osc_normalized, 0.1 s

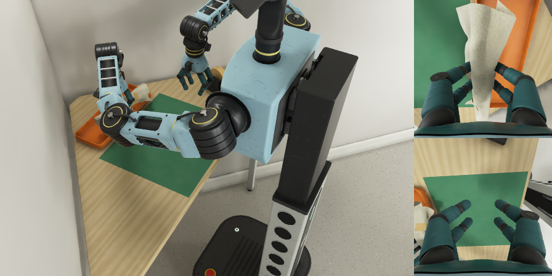R 341 -129 989, 0 1 -100, -100 0 0, 39, tips 19 -28 131, 19 28 131, -19 29 131, -19 -28 131. L 553 37 927, 0 0 -100, 100 0 0, 28, tips 19 22 130, 19 -22 131, -19 -21 131, -19 21 131. Base. Camera -240 803 1884, 35 -60 -72, -87 -50 0

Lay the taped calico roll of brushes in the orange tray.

[-0.002, 0.000, 0.001, 0.000, 0.000, 0.000, 0.29, 0.000, 0.000, 0.000, 0.000, 0.000, 0.000, 0.000, 0.000, 0.000, 0.000, 0.000, 0.000, 0.000, 0.000, 0.000, 0.000, 0.000, 0.000, 0.77, 0.000, 0.000, 0.000, 0.000, 0.000, 0.000, 0.000, 0.000, 0.000, 0.000, 0.000, 0.000, 0.018, 0.000, 0.000]
